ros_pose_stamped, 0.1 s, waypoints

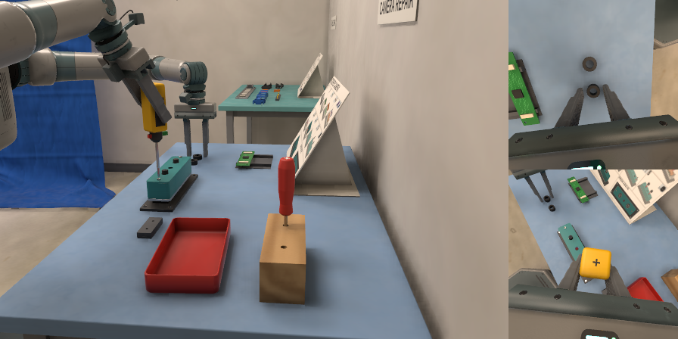R 565 -182 223, 39 34 -86, 66 -75 0, 42. L 632 224 22, 0 0 -100, -98 19 0, 44. Camera 695 -1205 402, 8 95 -30, 100 -9 0
right_pose: {position: {x: 0.5647, y: -0.1819, z: 0.2225}, orientation: {x: -0.901, y: -0.342, z: -0.250, w: 0.095}}
right_gripper: {position: 0.0419}
left_pose: {position: {x: 0.6323, y: 0.2238, z: 0.0220}, orientation: {x: 0.636, y: -0.772, z: 0.001, w: 0.000}}
left_gripper: {position: 0.0437}

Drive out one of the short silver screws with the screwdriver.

right_pose: {position: {x: 0.5637, y: -0.1817, z: 0.2116}, orientation: {x: -0.900, y: -0.342, z: -0.253, w: 0.096}}
right_gripper: {position: 0.0320}
left_pose: {position: {x: 0.6321, y: 0.2239, z: 0.0422}, orientation: {x: 0.640, y: -0.769, z: -0.002, w: 0.002}}
